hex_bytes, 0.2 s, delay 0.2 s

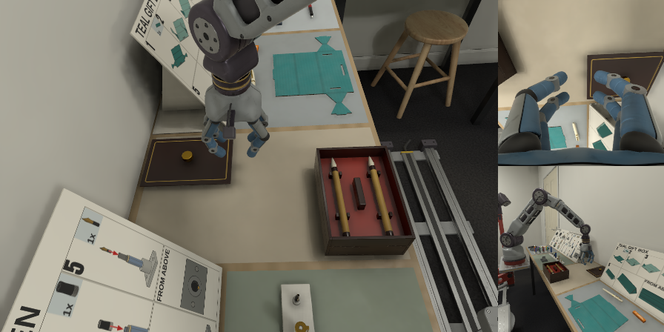R -60 467 425, -6 100 6, -100 -6 2, 40, tips 18 -28 147, 18 28 147, -18 28 147, -18 -28 147. Base. Camera 566, -6 78 62, 100 8 0

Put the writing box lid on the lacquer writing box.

7149F48498487D67F9AFC800800800800800800800800800800800800800800800
